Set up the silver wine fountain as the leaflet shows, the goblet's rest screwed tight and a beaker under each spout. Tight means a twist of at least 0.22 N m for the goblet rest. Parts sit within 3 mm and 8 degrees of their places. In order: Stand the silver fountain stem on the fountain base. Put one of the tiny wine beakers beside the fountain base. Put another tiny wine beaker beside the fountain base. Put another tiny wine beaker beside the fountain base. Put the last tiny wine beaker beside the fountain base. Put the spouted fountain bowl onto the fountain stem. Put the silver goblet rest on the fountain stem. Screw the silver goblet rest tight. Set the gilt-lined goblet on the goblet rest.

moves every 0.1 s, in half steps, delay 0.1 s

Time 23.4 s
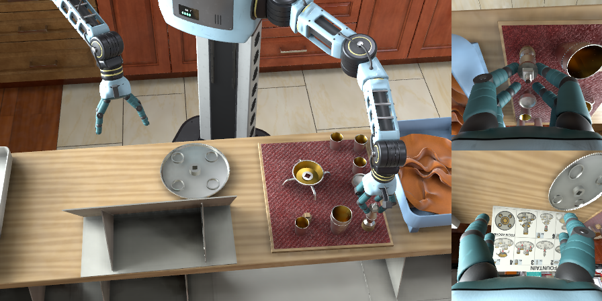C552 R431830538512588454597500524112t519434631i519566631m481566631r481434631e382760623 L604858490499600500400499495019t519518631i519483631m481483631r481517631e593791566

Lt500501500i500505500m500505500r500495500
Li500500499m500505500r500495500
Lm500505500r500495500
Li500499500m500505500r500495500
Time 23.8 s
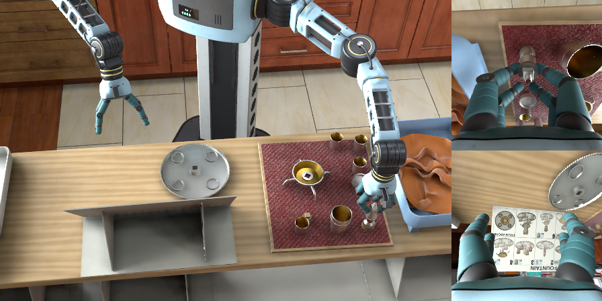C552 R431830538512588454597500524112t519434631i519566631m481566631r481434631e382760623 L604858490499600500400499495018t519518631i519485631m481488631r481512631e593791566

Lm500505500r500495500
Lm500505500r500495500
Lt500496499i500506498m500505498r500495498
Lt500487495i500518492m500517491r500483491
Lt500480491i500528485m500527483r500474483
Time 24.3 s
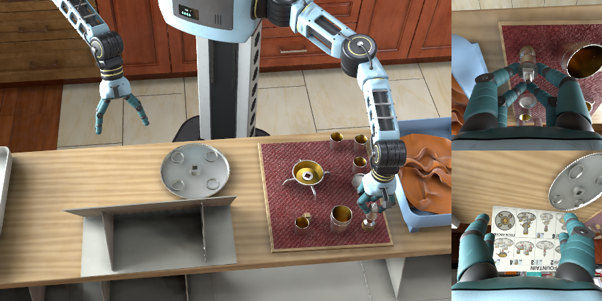C552 R431830538512588454597500524112t519434631i519566631m481566631r481434631e382760623 L604858490499600500400499495017t519518631i519485631m481493631r481507631e593791566

Lt500479490i500530483m500528480r500472480
Lt500481491m500527481r500473481
hold
hold
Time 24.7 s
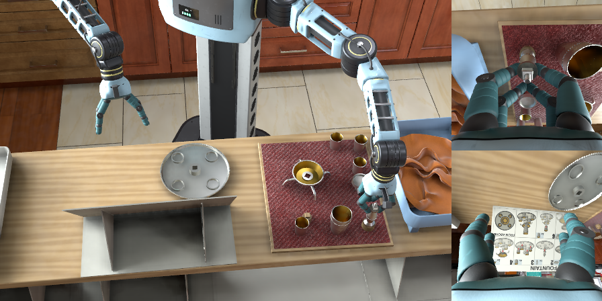C552 R431830538512588454597500524112t519434631i519566631m481566631r481434631e382760623 L604858490499600500400499495012t519515630i519487630m481495630r481505630e593791566

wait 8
L498490503
L498484503
L498480503
L498478503
L498478503
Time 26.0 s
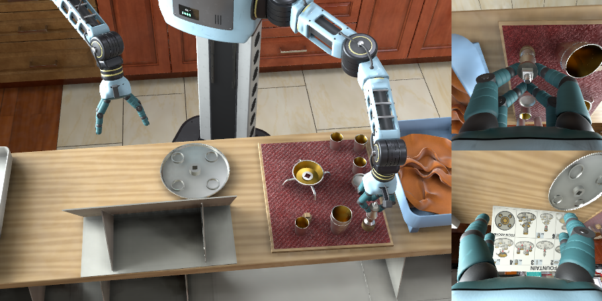C552 R431830538512588454597500524112t519434631i519566631m481566631r481434631e382760623 L604857490499600500400499495012t519515630i519487630m481495630r481505630e593790566

L498476503
L498478503
L498478503
hold
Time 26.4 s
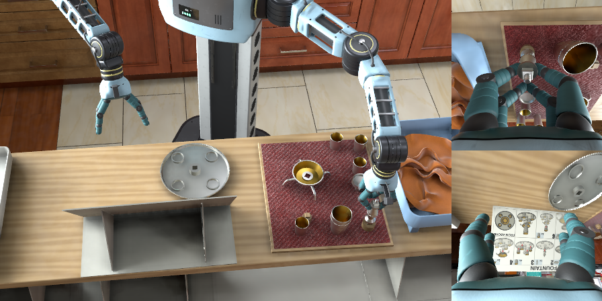C552 R431830538512588454597500524112t519434631i519566631m481566631r481434631e382760623 L604854490500600500400500495012t519515630i519487630m481495630r481505630e594790566

hold
hold
hold
L489476507
L479456511
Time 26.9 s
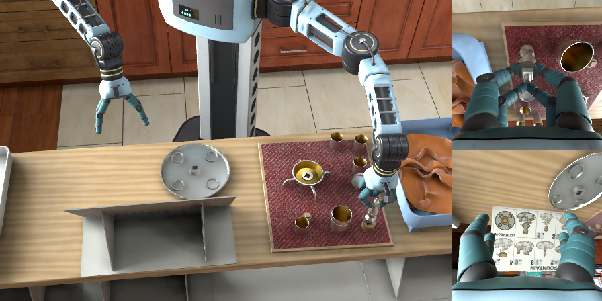C552 R431830538512588454597500524112t519434631i519566631m481566631r481434631e382760623 L604852490499600500400499495012t519515630i519487630m481495630r481505630e594789566

L473440514
L472434516
L470434515
L465438516
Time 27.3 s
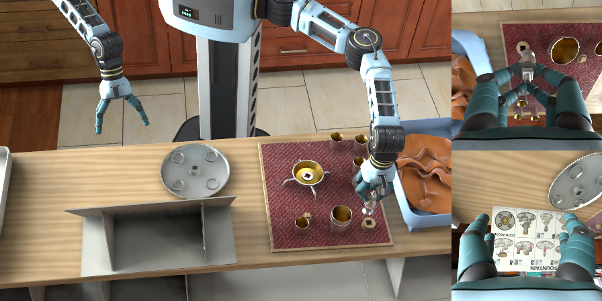C552 R431830538512588454597500524112t519434631i519566631m481566631r481434631e382760623 L601845492500600500400500495012t519515630i519487630m481495630r481505630e596787569

L443458524
L419480533
L401496543
L392502547
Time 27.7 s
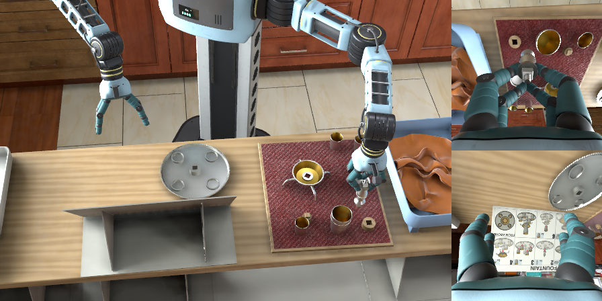C552 R431830538512588455597500524112t519434631i519566631m481566631r481434631e382760623 L593837495500600500400500495012t519515630i519487630m481495630r481505630e599786572

L388502550
L387504549
L388504547
L388506547e491496492
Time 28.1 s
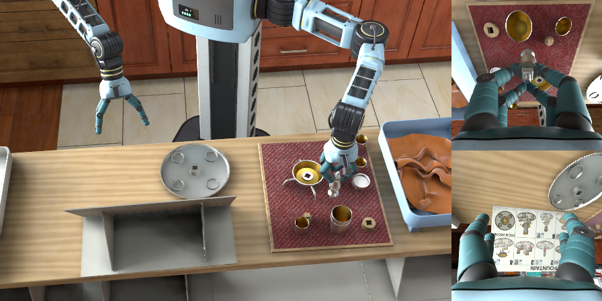C552 R431830538512588455597500524112t519434631i519566631m481566631r481434631e382760623 L575838502500600500400500495012t519515630i519487630m481495630r481505630e601786575

L388504547e488494486
L387504549e482492480
L387506549
L386506546
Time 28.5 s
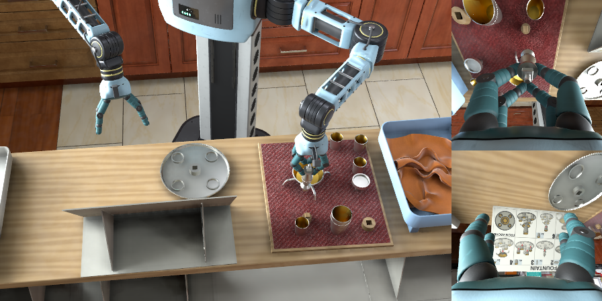C552 R431830538512588455597500524112t519434631i519566631m481566631r481434631e382760623 L557839509500600500400500495012t519515630i519487630m481495630r481505630e600786573

L386504546
L388504547
L389504548
L389504548
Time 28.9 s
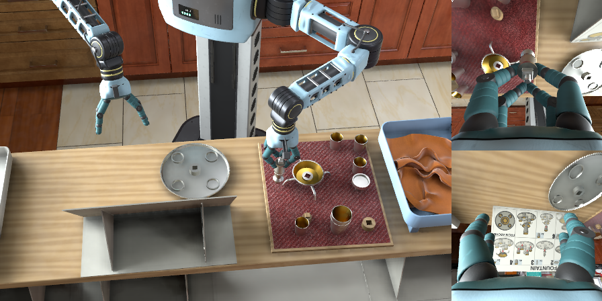C552 R431830538511588455597500524112t519434631i519566631m481566631r481434631e382760623 L538840516500600500400500495012t519515630i519487630m481495630r481505630e595785568

L389504548
L388504547e443494454
L389504548e435490454
L389504548
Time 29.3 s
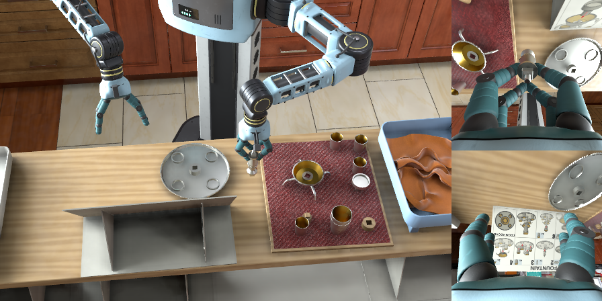C552 R431830538511588454597500524112t519434631i519566631m481566631r481434631e382760623 L520841523500600500400500495012t519515630i519487630m481495630r481505630e587785560

L391504549
L391504549
L391504546
L393506545
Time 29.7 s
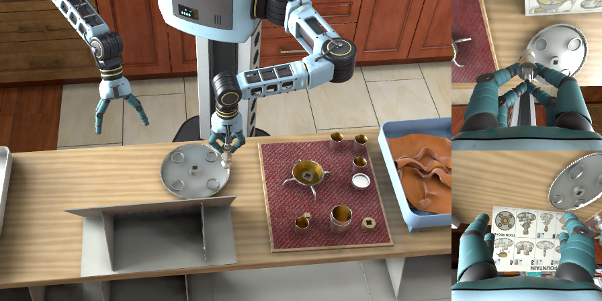C552 R431830538511588454597500524112t519434631i519566631m481566631r481434631e382760623 L502842530500600500400500495012t519515630i519487630m481495630r481505630e575784553

L412516538
L432526531
L448532525
L458534519
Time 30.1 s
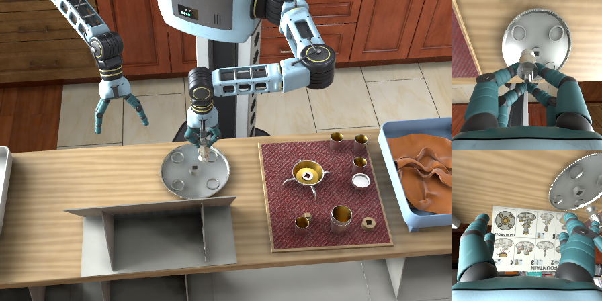C552 R431830538512588454597500524112t519434631i519566631m481566631r481434631e382760623 L487845537500600500400500495012t519515630i519487630m481495630r481505630e562785548

L471528513
L485524510
L495518504
L501516503
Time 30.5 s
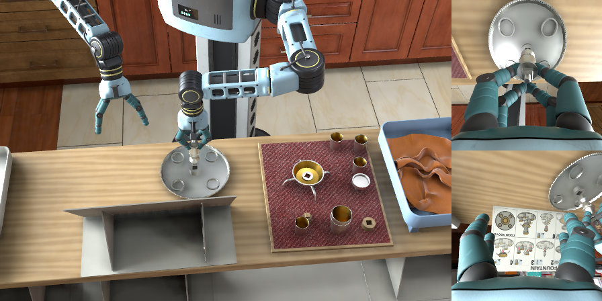C552 R431830538512588454597500524112t519434631i519566631m481566631r481434631e382760623 L481850539500600500400500495012t519515630i519487630m481495630r481505630e557787547

hold
L501504503
hold
hold
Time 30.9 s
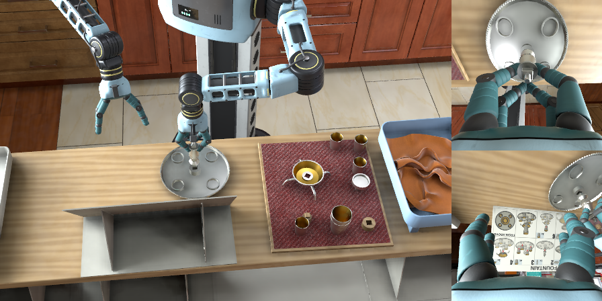C552 R431830538512588454597500524112t519434631i519566631m481566631r481434631e382760623 L481852539500600500400500495012t519515630i519487630m481495630r481505630e556788547

hold
hold
L502498501
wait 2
L503502499
L503506499499500497500
L503508499
L501508498t500482493i500529483
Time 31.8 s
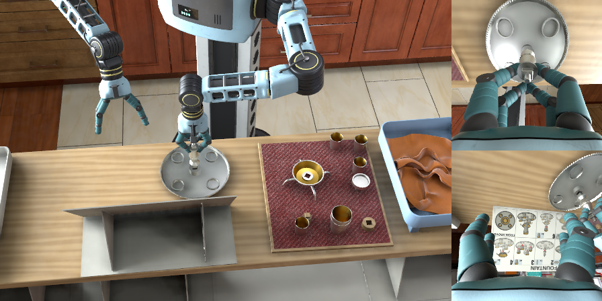C552 R431830538512588454597500524112t519434631i519566631m481566631r481434631e382760623 L481853539500600500400500495012t519515630i519487630m481495630r481505630e556788547

L500504500501500498500
hold
hold
L502498501
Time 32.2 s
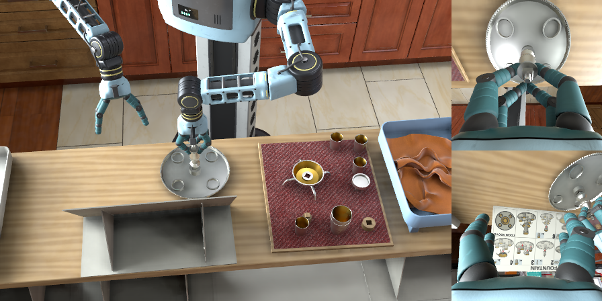C552 R431830538512588454597500524112t519434631i519566631m481566631r481434631e382760623 L481854538501600501400501495012t519515630i519487630m481495630r481505630e556789547

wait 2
L501500503
L499500502
L499502502
L500502500
L502504501e494494499
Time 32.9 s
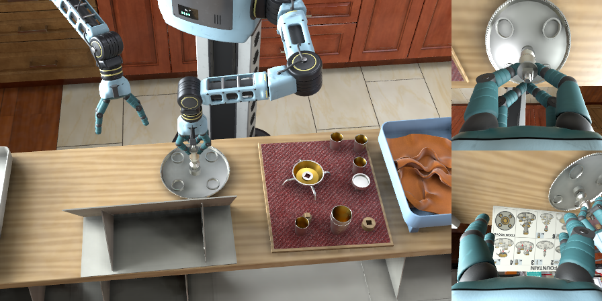C552 R431830538512588454597500524112t519434631i519566631m481566631r481434631e382760623 L481855538501600501400501495012t519515630i519487630m481495630r481505630e555789547

L501504503e496496500
L501504503
L501504503
L502504501
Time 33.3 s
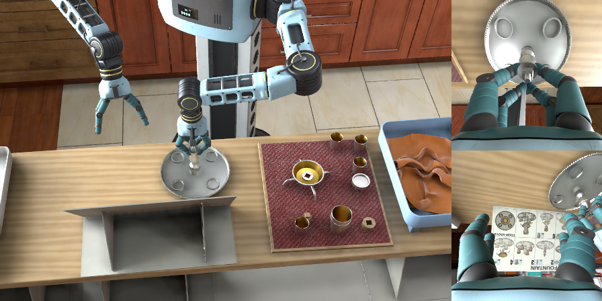C552 R431830538512588454597500524112t519434631i519566631m481566631r481434631e382760623 L481856538501600501400501495012t519515630i519487630m481495630r481505630e555789547

L502504501
hold
hold
hold
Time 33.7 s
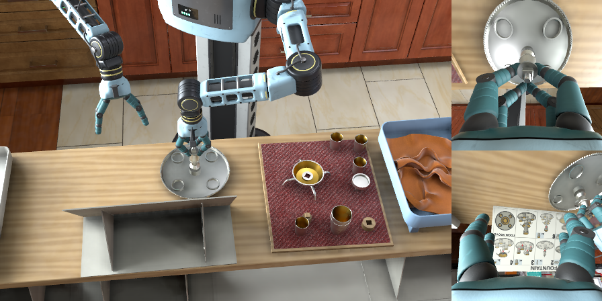C552 R431830538512588454597500524112t519434631i519566631m481566631r481434631e382760623 L481857538501600501400501495012t519515630i519487630m481495630r481505630e555789547

L501500503
L501502503
L501504503
L501506503
hold
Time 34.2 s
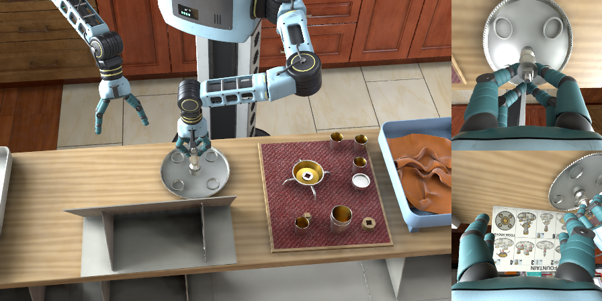C552 R431830538512588454597500524112t519434631i519566631m481566631r481434631e382760623 L481857538501600501400501495012t519515630i519487630m481495630r481505630e555789547

L501504503
L501504503
L501504503
L501504503
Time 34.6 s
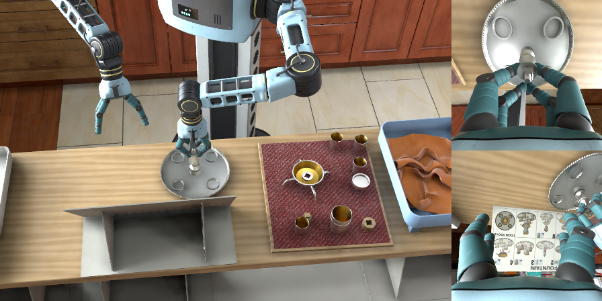C552 R431830538512588454597500524112t519434631i519566631m481566631r481434631e382760623 L481858538501600501400501495012t519515630i519487630m481495630r481505630e555790547

L501504503
L502504501
L502504501
L502504501
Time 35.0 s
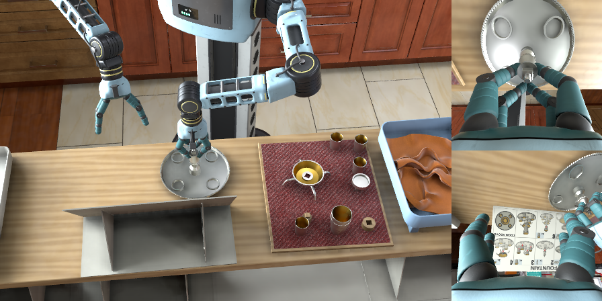C552 R431830538512588454597500524112t519434631i519566631m481566631r481434631e382760623 L481859538501600501400501495012t519515630i519487630m481495630r481505630e555790547

hold
L502504501
hold
hold
L502506501
hold
L502510501
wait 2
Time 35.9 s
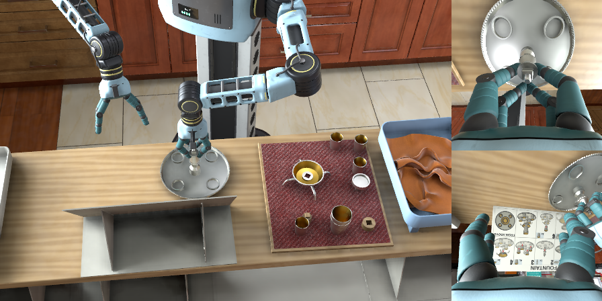C552 R431830538512588454597500524112t519434631i519566631m481566631r481434631e382760623 L481859539501600500400501495012t519515630i519487630m481495630r481505630e555790547

L500510500
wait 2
L502508501
L502504501
L503502499
L503500499
L502498501
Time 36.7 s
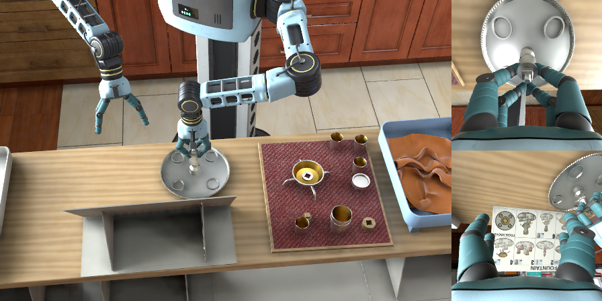C552 R431830538512588454597500524112t519434631i519566631m481566631r481434631e382760623 L481859539501600500400501495012t519515630i519487630m481495630r481505630e555790547

L502496501
L502496501500500500500
hold
hold
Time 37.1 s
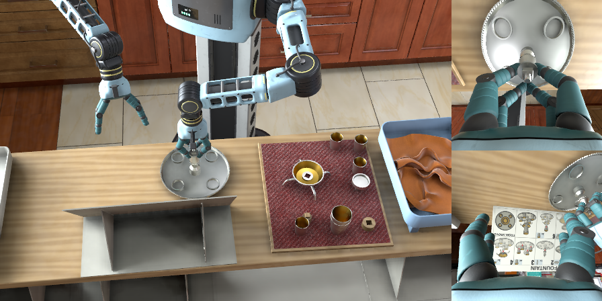C552 R431830538512588454597500524112t519434631i519566631m481566631r481434631e382760623 L481859538501600501400501495012t519515630i519487630m481495630r481505630e555790547

L501494503
hold
L501494503
L502494501
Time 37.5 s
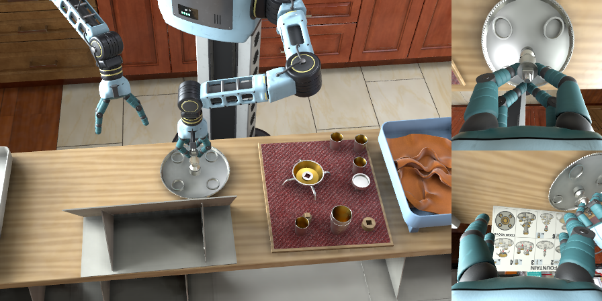C552 R431830538512588454597500524112t519434631i519566631m481566631r481434631e382760623 L481858538501600501400501495012t519515630i519487630m481495630r481505630e555790547

hold
hold
hold
L501502503
L501504503
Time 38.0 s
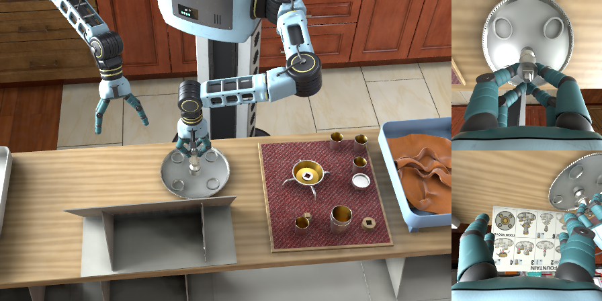C552 R431830538512588454597500524112t519434631i519566631m481566631r481434631e382760623 L481858538501600501400501495012t519515630i519487630m481495630r481505630e555790547

L501506503
L502506501
L502506501
L501508503
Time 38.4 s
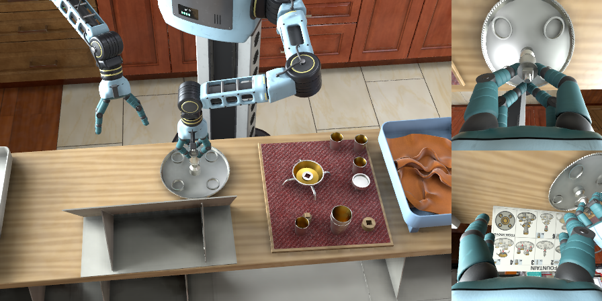C552 R431830538512588454597500524112t519434631i519566631m481566631r481434631e382760623 L481859538501600501400501495012t519515630i519487630m481495630r481505630e555790547

L501510503
L502512501
L502514501
L502516501
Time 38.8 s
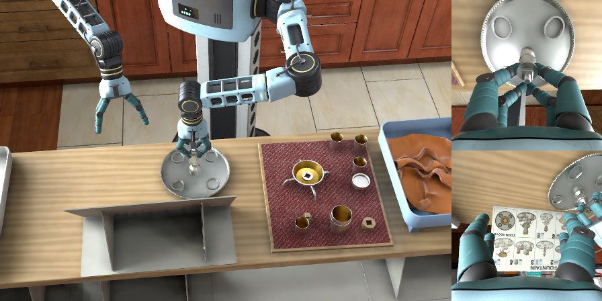C552 R431830538512588454597500524112t519434631i519566631m481566631r481434631e382760623 L481859539501600500400501495012t519515630i519487630m481495630r481505630e555790547

hold
Lt500481491i500528484
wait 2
L503512499t500491496i500516493m500515492r500485492
L503506499t500501500i500501500m500499500r500499500
L502502501t500502500i500498500m500498500r500502500
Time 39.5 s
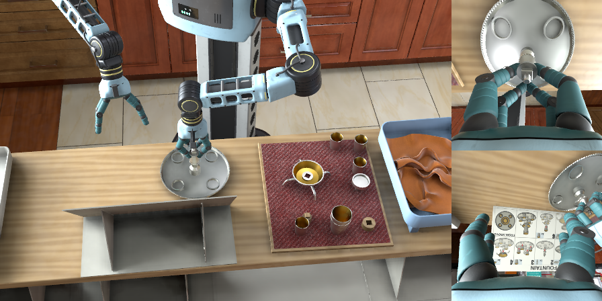C552 R431830538512588454597500524112t519434631i519566631m481566631r481434631e382760623 L481859539501600499400501495012t519514629i519486630m481495630r481505630e555791547

L502498501t500504501i500496501m500496500r500504500
Lt500510501i500490500m500485500r500516500
L502494501t500516501i500484500m500481500r500520500
Lt500511500i500489500m500483500
